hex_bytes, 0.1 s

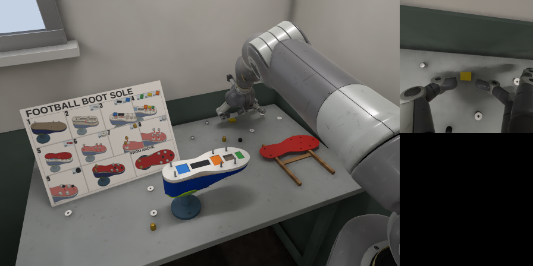R 132 618 974, -10 91 39, 93 -6 37, 35, tips 0 -30 158, 30 122 159, 0 28 160, -30 125 157. Base. Camera 656, -1 59 81, 100 2 0

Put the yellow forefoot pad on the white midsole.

7F280884F7F57FE81BC53800800800800800800800800800800800800800800800
